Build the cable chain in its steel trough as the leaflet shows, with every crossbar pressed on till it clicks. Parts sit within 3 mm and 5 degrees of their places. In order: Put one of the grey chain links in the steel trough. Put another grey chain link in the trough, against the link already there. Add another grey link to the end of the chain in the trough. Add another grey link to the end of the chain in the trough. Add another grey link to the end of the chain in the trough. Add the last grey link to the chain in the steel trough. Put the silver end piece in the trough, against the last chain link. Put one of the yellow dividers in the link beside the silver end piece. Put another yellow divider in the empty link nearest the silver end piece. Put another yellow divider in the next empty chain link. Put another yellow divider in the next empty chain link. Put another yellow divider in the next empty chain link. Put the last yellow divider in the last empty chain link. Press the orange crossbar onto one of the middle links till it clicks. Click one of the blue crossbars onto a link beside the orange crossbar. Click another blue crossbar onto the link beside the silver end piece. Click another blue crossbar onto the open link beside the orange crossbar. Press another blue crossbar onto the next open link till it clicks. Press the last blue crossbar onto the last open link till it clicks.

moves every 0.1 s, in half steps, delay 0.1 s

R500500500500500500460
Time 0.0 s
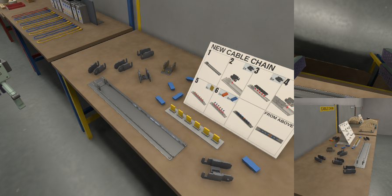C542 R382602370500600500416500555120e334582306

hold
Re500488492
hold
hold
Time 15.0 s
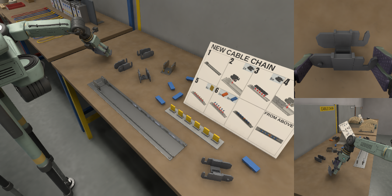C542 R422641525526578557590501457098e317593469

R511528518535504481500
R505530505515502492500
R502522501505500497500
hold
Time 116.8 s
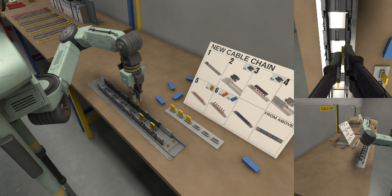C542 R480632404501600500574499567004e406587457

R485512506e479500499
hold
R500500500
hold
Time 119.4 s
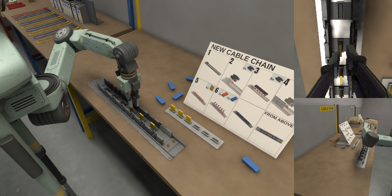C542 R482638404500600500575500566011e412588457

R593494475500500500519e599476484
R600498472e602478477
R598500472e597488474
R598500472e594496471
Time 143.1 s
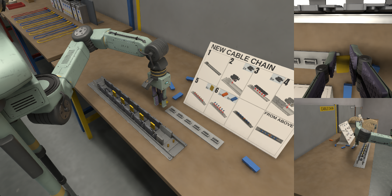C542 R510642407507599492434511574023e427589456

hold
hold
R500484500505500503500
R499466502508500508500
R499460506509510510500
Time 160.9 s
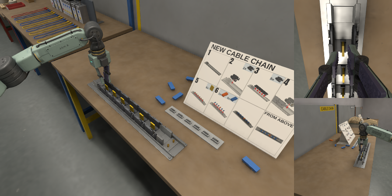C542 R442637444500600500575500567024e363595404

hold
hold
hold
hold
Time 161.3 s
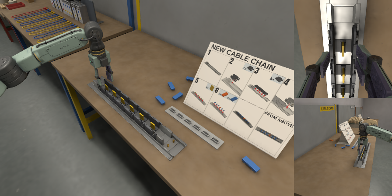C542 R442637444500600500575500567046e363595404

B503500500
B508499500
B516498500
B525496500
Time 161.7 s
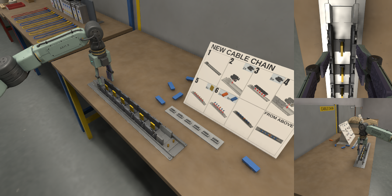C542 R443637446500600500575500567046e366595406

B534495500
B541495500
B547494500
B553493501
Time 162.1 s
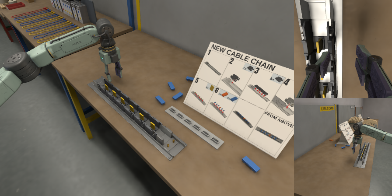C542 R457637454500600500575500567046e380595416

B558492501
B563492500
B566491500
B567491500
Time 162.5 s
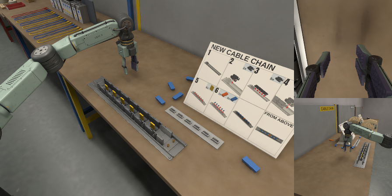C542 R479637470500600500575500567046e403595431

B569491501
B569491501
B568491500
B565491500
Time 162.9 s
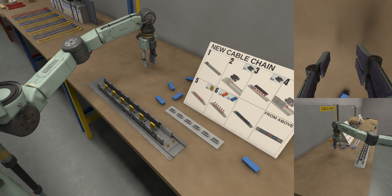C542 R503637487500600500574500567046e428595449

B562492500
B558492500
B552493500
B544494501
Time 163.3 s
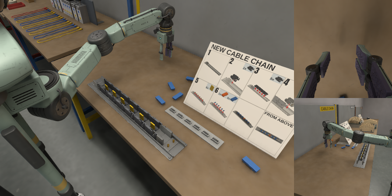C542 R526637502500600500574500567046e450595463

B537495501
B531496500
B523497500
B514498500
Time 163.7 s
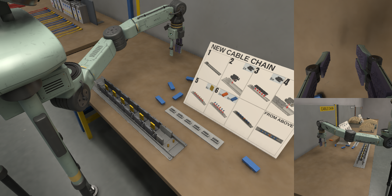C542 R539637512500600500574500567046e461595471

B506499500
hold
B501500500
B502500500
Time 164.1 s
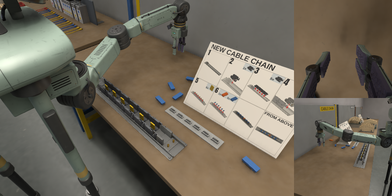C542 R541637513500600500574500567046e463595472

B504500500
B505499500
B506499500
B506499500
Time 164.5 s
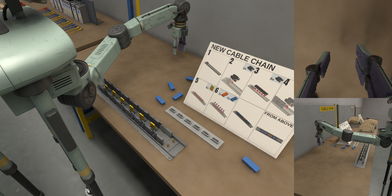C542 R542637514500600500574500567046e464595473

B507499500
B508499500
B509499500
B509499500
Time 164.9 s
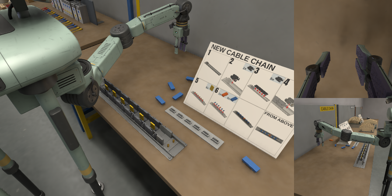C542 R545637516500600500574500567046e467595475

B509499500
B510499500
B510498500
B510498500
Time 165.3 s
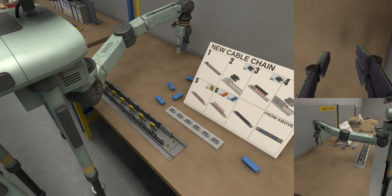C542 R548637518500600500574500567046e470595478

B510499500
B510499500
B511499500
B511498500
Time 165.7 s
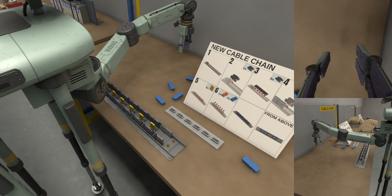C542 R552637521500600500574500567046e474595480

B510498500
B509499500
B508499500
B508499500
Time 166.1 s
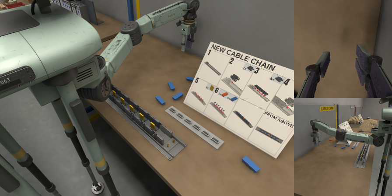C542 R556637523500600500574500567046e478595483

B508499500
B508499500
B506499500
B505499500
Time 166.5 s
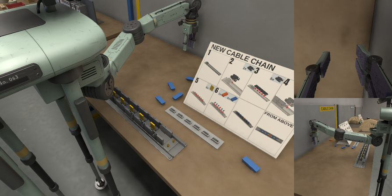C542 R559637525500600500574500567046e481595485

B504500500
B504500500
hold
B502500500
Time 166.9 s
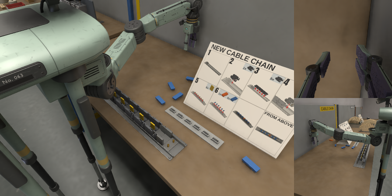C542 R560637526500600500574500567046e482595486

hold
hold
R500500500 B501499501
B502499500
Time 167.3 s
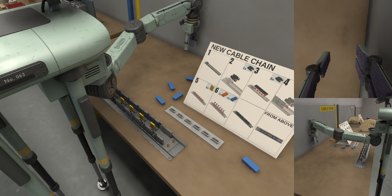C542 R560637526500600500574500567046e482595486

B503499500
B504500500
B505500500
B505499500
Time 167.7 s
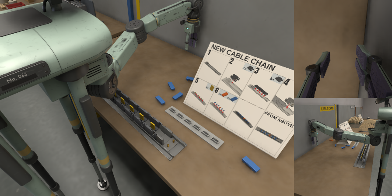C542 R562637527500600500574500567046e483595487

B505499500
B505499500
B504500500
B503500500
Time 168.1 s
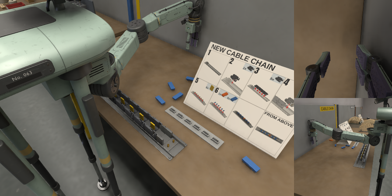C542 R564637528500600500574500567046e485595488

B503500500
hold
hold
hold
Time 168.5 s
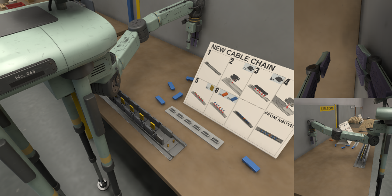C542 R564637529501600500574500567045e485595489

hold
R500500500
hold
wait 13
R502500481500496500500
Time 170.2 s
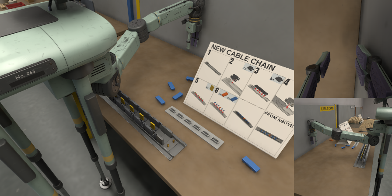C542 R564637529500600500574500567046e485595489

R505500460500490500500
R513500433500482500500
R520500413500474500500
R534500401498464500500e507494496
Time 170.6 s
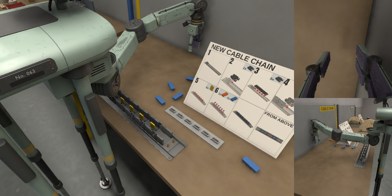C542 R567637515501600501565499576046e482596490

R548500402498454500500e530490487
R560498409498448500500e546492478
R567500412498444500500
R569500413500444500500
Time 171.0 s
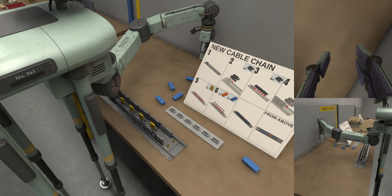C542 R579637495500600500531500595046e491594486

R570502415500444500500
R570502415498442499500e566494457
R571500413500440498500e566492451
R570498415500442500500e566492443
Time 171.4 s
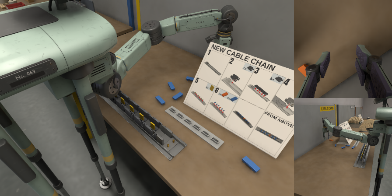C542 R595637476500600500487500599046e506593476

R568500416500444500500
R562504423500448498500
R552510436500456498500
R537518456500470498500
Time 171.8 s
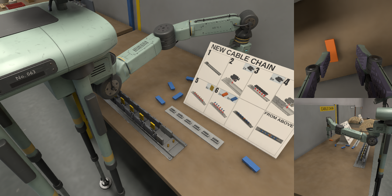C542 R609638459500600500450500587046e520594462

R521522476501484498500
R508516492
R501504498500500500500
hold
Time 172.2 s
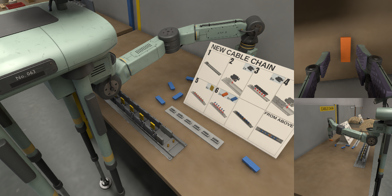C542 R611641456500600500444500583046e522595460

hold
hold
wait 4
R497512503500498500489
R498522507
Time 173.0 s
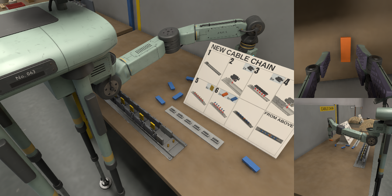C542 R611642456500600500444500583046e522596461

R498530509e494508510
R498532507
R499526502
R500520500
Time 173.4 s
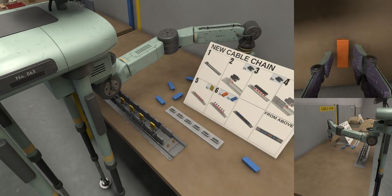C542 R611648457500600500443500582035e521598463

R500512500
hold
hold
R500498500500498500465
hold
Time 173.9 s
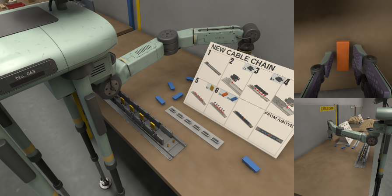C542 R611650457500600500443500582035e521599463

R500500500500500500500
hold
hold
hold
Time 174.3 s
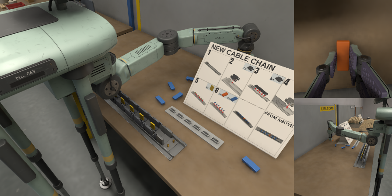C542 R611650457500600500443500582021e521599463

R500490500
R500472500
R498448500
R496432501
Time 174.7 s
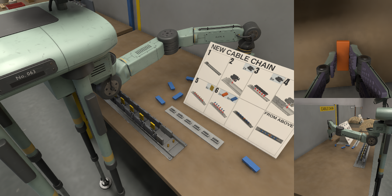C542 R611645457500600500443500582021e521596462

R481434507e487464505
R457456519500498500500e461470536
R429478530e434482566
R408494537498496500500e415496580
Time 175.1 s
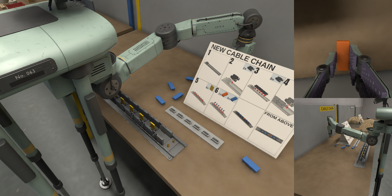C542 R604633460501600501442500582021e513590469

R397498535499496502500e405498577
R394500530499496502500e405498566
R390500521499496502500e401502559
R390500512499496502500e401500549
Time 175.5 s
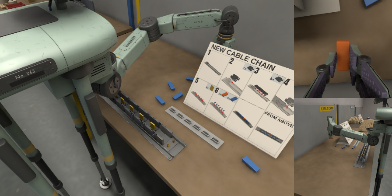C542 R582633467501600501440500580021e491590485

R387500503499496502500e401498541
R387500494499496502500e403502534
R388500490499496502500e404504528
R388500488499496502500e404502519
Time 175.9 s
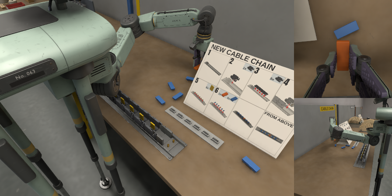C542 R557633466501600501438500578021e469590492

R389502484e402504513
R389500482499496502500e401498506
R390500481e393474493
R390500479497496503500e388474486
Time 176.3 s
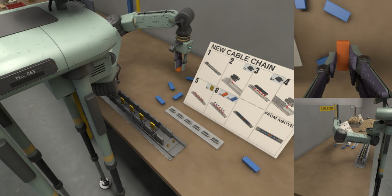C542 R533633463501600501435500576021e446588493

R392500479
R399502481499496502500
R416502483
R439500488
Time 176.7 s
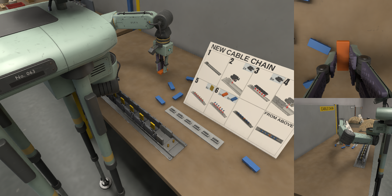C542 R510633459501600501433500575021e425589490

R465500492
hold
hold
hold
